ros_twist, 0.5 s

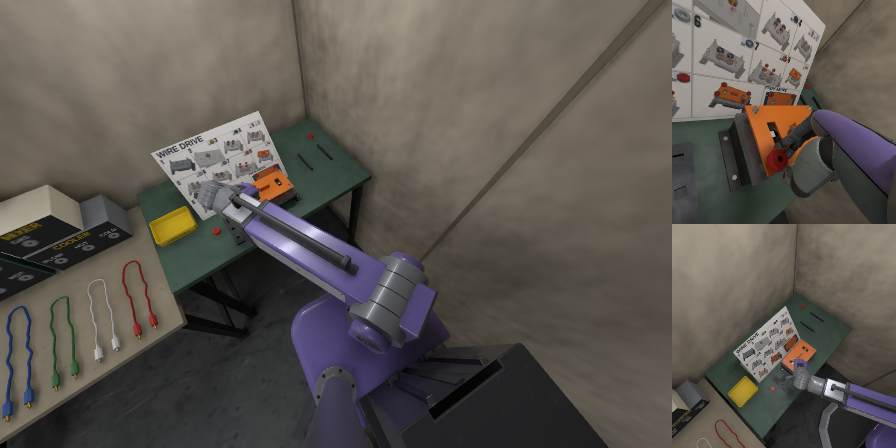R 611 202 124, 0 0 -100, 74 -67 0, 10, tips 1 37 118, 24 63 123, 6 62 121, -8 29 64, -17 31 56. Base. Camera 16 139 826, 45 -23 -86, -46 -89 0

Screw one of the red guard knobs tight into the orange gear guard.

twist: {linear: {x: 0.001, y: 0.001, z: 0.002}, angular: {x: -0.02, y: 0.00, z: -1.29}}
gripper: {position: 0.000}
thumb: {thumb_x: -0.002, thumb_y: 0.000, thumb_z: 0.003}
index: {index_x: 0.002, index_y: -0.001, index_z: 0.000}
middle: {middle_x: -0.001, middle_y: 0.000, middle_z: 0.002}
ring: {ring_x: 0.000, ring_y: 0.000, ring_z: 0.000}
little: {little_x: 0.000, little_y: 0.000, little_z: 0.000}
cmd_vel: {linear: {x: 0.000, y: 0.000}, angular: {z: 0.002}}
